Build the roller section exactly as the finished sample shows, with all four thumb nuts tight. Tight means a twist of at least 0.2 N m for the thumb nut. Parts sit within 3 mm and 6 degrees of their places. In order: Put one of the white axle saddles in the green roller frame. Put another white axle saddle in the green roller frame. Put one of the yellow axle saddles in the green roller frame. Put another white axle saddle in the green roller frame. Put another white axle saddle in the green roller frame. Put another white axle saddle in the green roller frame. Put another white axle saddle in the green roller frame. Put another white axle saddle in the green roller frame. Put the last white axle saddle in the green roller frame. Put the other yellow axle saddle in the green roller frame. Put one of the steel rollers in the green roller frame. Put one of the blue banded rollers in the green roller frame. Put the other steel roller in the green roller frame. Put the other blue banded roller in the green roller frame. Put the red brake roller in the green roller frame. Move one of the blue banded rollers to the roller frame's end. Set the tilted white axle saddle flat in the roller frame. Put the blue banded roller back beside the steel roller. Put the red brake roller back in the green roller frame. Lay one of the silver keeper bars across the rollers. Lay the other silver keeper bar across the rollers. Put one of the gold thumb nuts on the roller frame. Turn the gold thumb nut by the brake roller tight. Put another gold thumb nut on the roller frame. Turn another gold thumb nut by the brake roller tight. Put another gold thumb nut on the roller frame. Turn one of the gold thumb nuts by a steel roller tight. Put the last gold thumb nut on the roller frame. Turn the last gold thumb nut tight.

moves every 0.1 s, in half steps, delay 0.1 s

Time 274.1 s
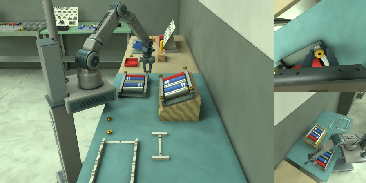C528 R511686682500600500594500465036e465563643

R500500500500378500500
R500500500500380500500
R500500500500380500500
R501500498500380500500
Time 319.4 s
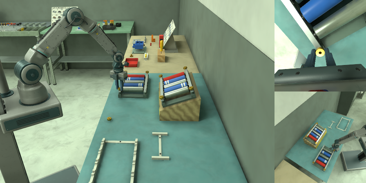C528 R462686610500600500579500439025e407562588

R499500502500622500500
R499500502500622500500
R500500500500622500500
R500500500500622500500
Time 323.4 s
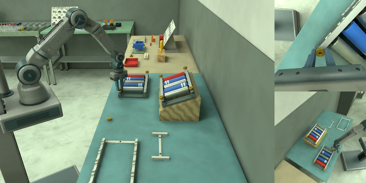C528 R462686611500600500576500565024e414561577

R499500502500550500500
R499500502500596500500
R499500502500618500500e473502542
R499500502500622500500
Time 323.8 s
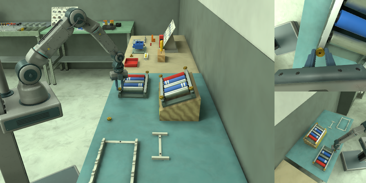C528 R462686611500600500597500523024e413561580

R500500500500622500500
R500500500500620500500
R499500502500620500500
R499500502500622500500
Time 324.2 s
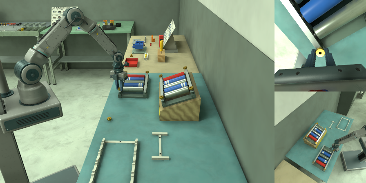C528 R462686610500600500579500439024e407562589

R499500502500622500500e469516545
R499500502500620500500
R500500500500620500500
R500500500500620500500
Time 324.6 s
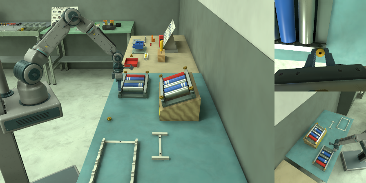C528 R462686611500600500501500400024e401565597

R500500500500622500500
R500500500500622500500
R500500500500620500500
R500500500500620500500e474530539
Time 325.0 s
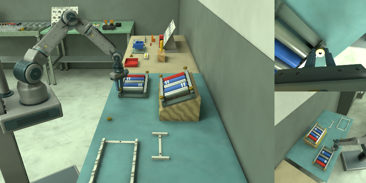C528 R462686611500600500422500437024e396569605

R500500500500622500500
R500500500500622500500
R501500498500620500500
R501498498500612500515
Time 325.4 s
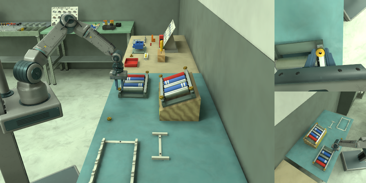C528 R462686611500600500402500521024e391575612

R501498498500572500512
Re495512511
R501502498500504500500
hold
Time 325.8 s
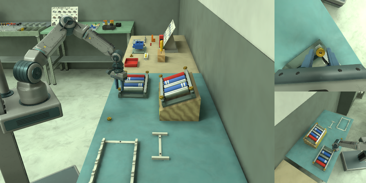C528 R462686611500600500420500560036e389579616

hold
hold
R500498500499450502500
R499498502500400500500
R500498500500380500500
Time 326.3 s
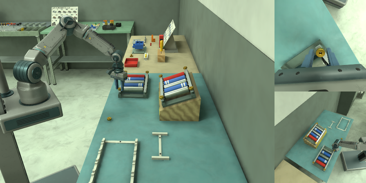C528 R462686611500600500413500549036e389578615

R498500499500380500500
R500502500500378500500e520476472
R498502499500378500500
R498500499500380500500
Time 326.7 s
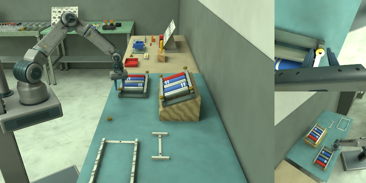C528 R462686611500600500407500463036e394572609

R501498498500380500500
R501498498500378500500
R500498500500378500500
R500498500500380500500e523484467
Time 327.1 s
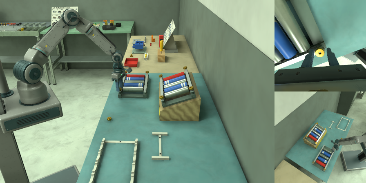C528 R462686610500600500471500404036e399567601

R500500500500380500500
R499500502500380500500
R500500500500378500500
R501500498499378502500
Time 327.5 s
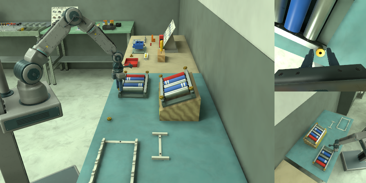C528 R462686611500600500557500418036e404563593

R502500501500380500500
R500500500500380500500e521496466
R499500497500380500500
R501500498500380500500
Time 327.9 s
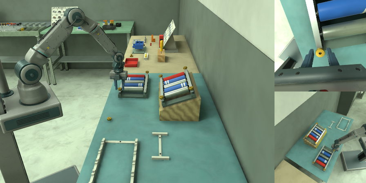C528 R462686611500600500600500494036e410562585

R502498501500388500464
R500498500500428500500
hold
hold
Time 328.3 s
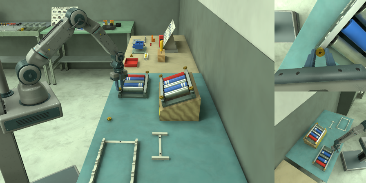C528 R462686610500600500577500563025e414561578

R500500500500508500500
R499500502500550500500
R499500502500596500500
R499500502500618500500e473502542
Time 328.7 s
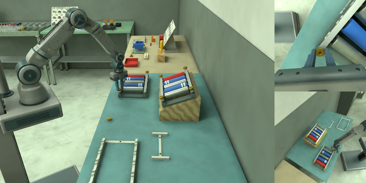C528 R462686610500600500585500553024e413561579

R499500502500622500500
R499500502500622500500
R499500502500620500500
R499500502500620500500
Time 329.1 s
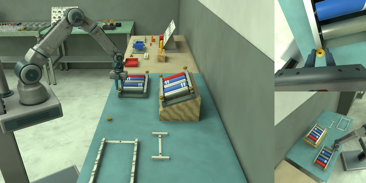C528 R462686610500600500595500468024e408562587

R501500503500622500500e473512542
R502500501500622500500
R502500501500620500500
R502502501500620500500
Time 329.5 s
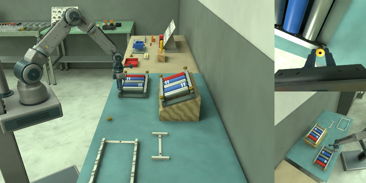C528 R462686610500600500534500406024e403564596

R502502501500622500500
R503500499498622499500e473524542
R503500499498620499500
R501500498498620499500
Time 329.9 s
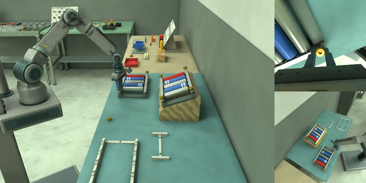C528 R462686611500600500447500415024e397568603

R502502496500622500500
R502502496500622500500e476530535
R502502496498622499500
R502500496498622499500
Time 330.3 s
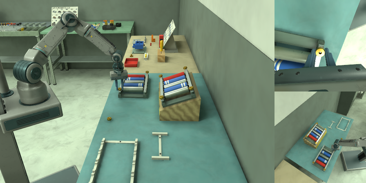C528 R462686611500600501401500488024e393574611

R502500496498612499515
R501500498498572499511
hold
R498502499500504500500
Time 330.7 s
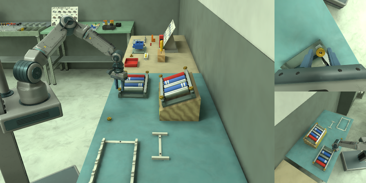C528 R462686611500600500419500559035e389579616

R498502499500490500500
R498500499500450500500e504492493
R500500500500404500500
R501500498500382500500
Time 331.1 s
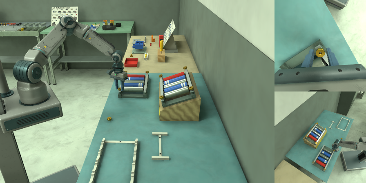C528 R462687611500600500412500548035e389578615

R503498499500380500500
R501498498500380500500e521474470
R500500500500378500500
R497500501500378500500
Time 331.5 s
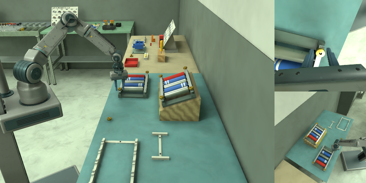C528 R462687610500600500407500463035e394572609

R499498502500378500500
R500500500499380502500
R500500500499380502500e525484468
R500498500500380500500
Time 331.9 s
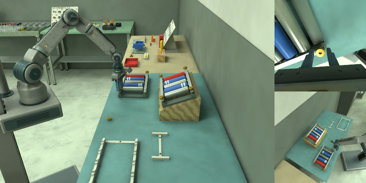C528 R462687611500600500471500404035e399567601

R498498499500378500500
R501498498500378500500
R502500501500380500500
R500500500500380500500e524492465
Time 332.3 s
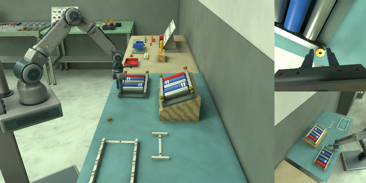C528 R462686610500600500557500418035e404564593

R500500500500380500500
R498500499500380500500
R501500498499380502500
R500500500499378502500
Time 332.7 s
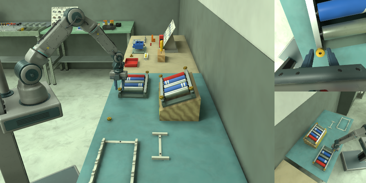C528 R462687611500600500600500493035e409562585

R499498502500386500464e520498468
R498498499500430500500
R498500499500474500500
R500500500
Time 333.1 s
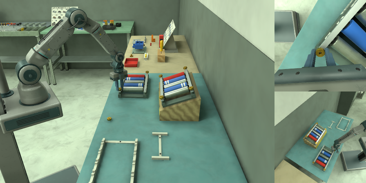C528 R462686611500600500577500563025e414561579

hold
hold
R498500499500552500500
R498500499500602500500
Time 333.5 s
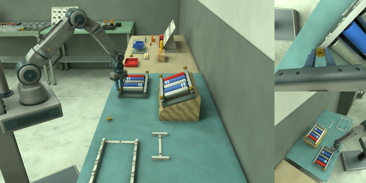C528 R462686611500600500578500562025e414561578

R498500499500620500500
R498500499500620500500
R498500499500620500500e472506544
R498500499500622500500
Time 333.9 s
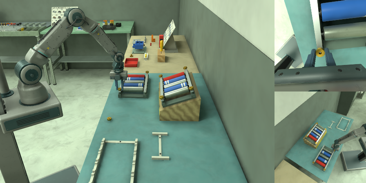C528 R462686611500600500598500479025e409562585

R498500499500622500500
R498500499500620500500
R499500497500620500500
R499500497499622502500
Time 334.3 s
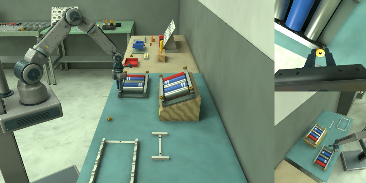C528 R462686611500600501544500410025e404564594

R498500499499622502500e472520544
R498500499500620500500
R498500499498620499500
R498500499500622500500
